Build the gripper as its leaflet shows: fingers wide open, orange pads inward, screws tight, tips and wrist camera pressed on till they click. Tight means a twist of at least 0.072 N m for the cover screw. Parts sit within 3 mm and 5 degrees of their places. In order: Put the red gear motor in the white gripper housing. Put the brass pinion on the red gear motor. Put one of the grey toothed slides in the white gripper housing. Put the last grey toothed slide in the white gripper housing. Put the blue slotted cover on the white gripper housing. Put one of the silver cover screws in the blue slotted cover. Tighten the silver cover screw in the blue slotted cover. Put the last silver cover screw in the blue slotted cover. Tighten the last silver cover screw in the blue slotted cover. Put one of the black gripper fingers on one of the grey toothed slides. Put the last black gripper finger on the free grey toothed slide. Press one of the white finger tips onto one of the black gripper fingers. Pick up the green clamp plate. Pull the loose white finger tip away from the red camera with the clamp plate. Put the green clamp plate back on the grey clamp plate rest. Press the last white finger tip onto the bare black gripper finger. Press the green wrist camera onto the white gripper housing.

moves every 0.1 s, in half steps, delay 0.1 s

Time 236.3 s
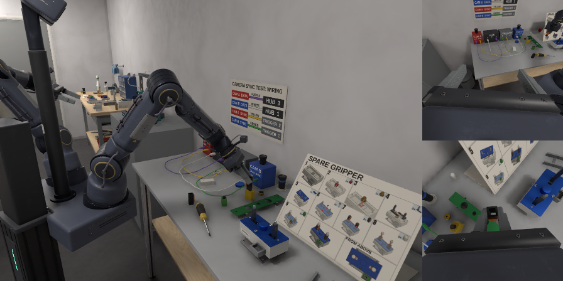C517 R541618490560577480468500405020e466524456 L334554589587543523522505403110e303514502

R506482397498538501500
R505484400498538501500
R509482398500540500500
R511484404500540500500
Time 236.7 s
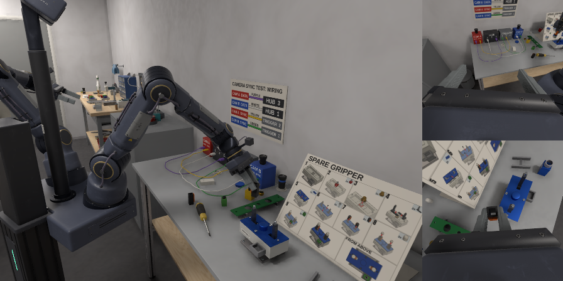C517 R543615469552577463443500418020e462522454 L334554589587543523522505403110e303514502

R513484408500538500500
R515486415498536501500e514516486
R518490427498534501500
R517496442500528500500
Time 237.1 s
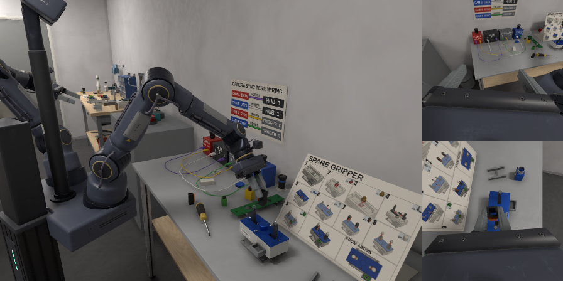C517 R546612450540577451422500437020e463523451 L334554589587543523522505403110e303514502

R511504462499520498500
R506512476499512498500
hold
R499502498
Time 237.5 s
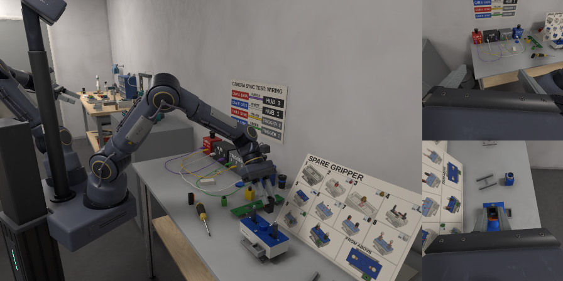C517 R549613440531577445413500450020e467527450 L334554589587543523523506403110e303515502

hold
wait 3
R499498503
hold
hold
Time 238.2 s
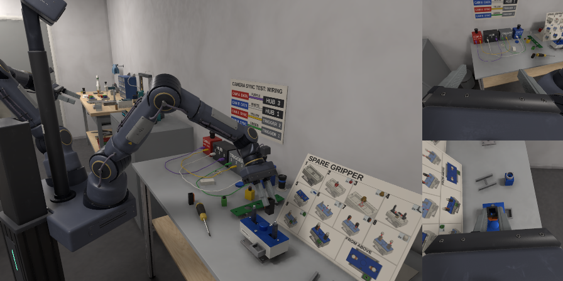C517 R549613440531577445413500451020e468527450 L334554589587543523523506403110e303515502

hold
R508498486
R515498473
R519504465
R516508468
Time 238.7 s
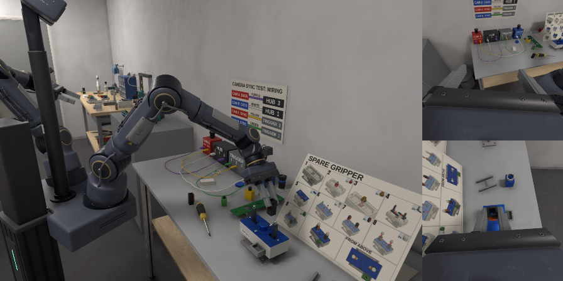C517 R551613438531577445413500451020e468528449 L334554589587543523522505403110e303515502

R509508479
R502506493
hold
R498500501
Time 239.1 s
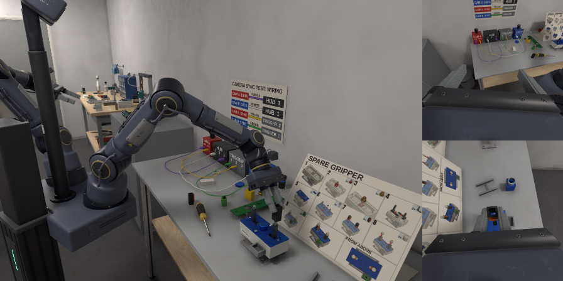C517 R553615433531577445413500451020e470530448 L334554589587543523522506403110e303515502

hold
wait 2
R498500501
R498502501
R498504501
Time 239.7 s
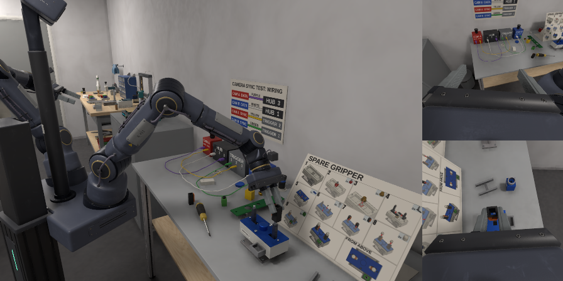C517 R553616433531577445413500451020e470530448 L334554589587543523523506403110e303515502

R498504501
R498506501
R498508501
R498510501
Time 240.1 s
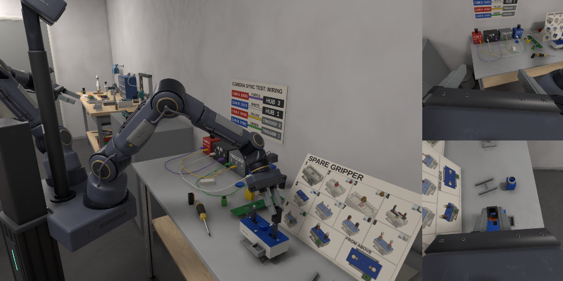C517 R553617433531577445413500451020e471530448 L334554589587543523523506403110e303515502

R498510501
R498510501
R498510501
R498512501
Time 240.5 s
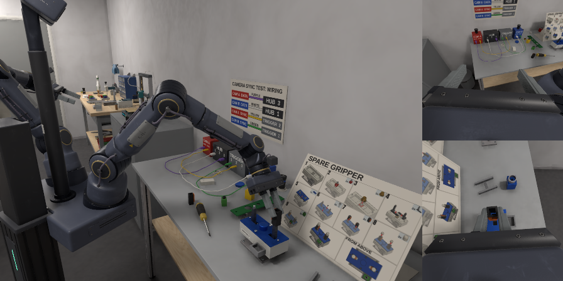C517 R553619433532577444413500451020e471531448 L334554589587543523523506403110e303514502

R498498501500500500500
hold
hold
hold
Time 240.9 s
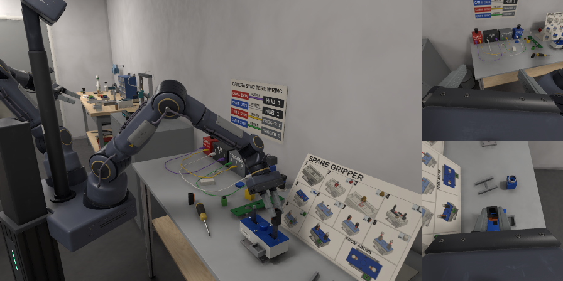C517 R553619434532577444413500451020e471531449 L334554589587544523523505403110e303515502

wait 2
R497496499
hold
R499496498
hold
R501498497
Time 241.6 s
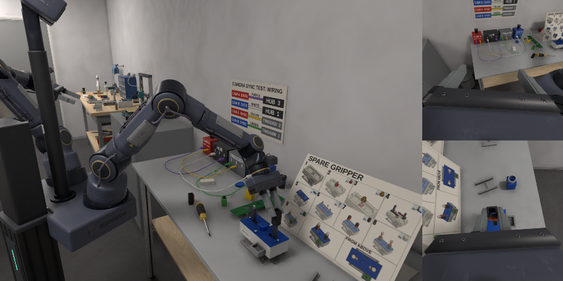C517 R553619433532577444413500451020e471531448 L334554589587543523523506403110e303515502

R500498496
hold
hold
hold
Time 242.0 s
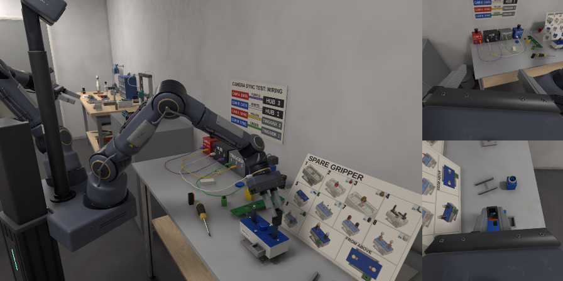C517 R554619433532577445413500450020e471531448 L334554589587543523523505403110e303515502

R498498501
R497498503
R495500504
R497504503
R498508501
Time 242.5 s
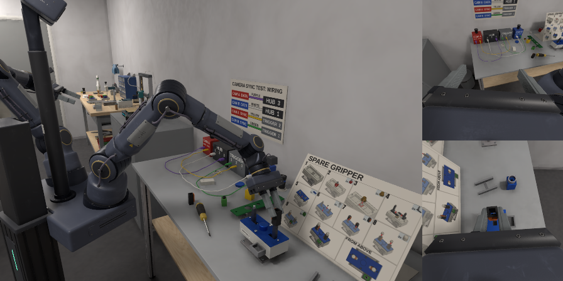C517 R553619433532577444413500451020e471531449 L334554589587543523522506403110e303515502

R498510501
R498498501
hold
R500492500
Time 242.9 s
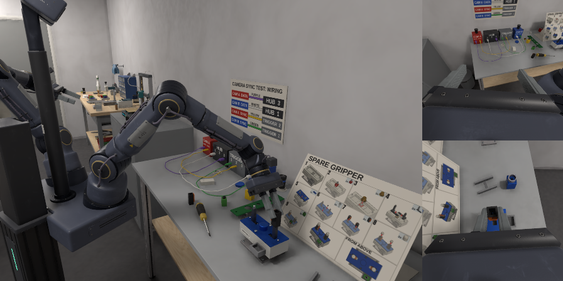C517 R553619434532577444413500451020e472531449 L334554589587544523522506403110e303515502

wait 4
R498500501
R498502501
hold
hold
R497498499
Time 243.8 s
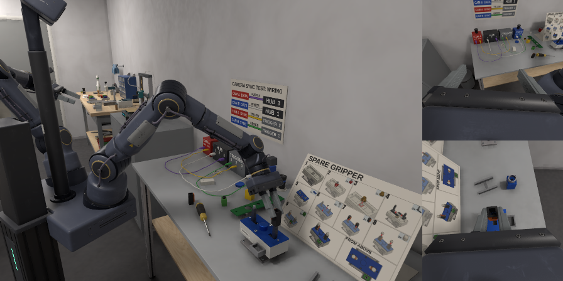C517 R553619434532577444413500451020e472531449 L334554589587543523523506403110e303515502

hold
R499498498
hold
R500498500
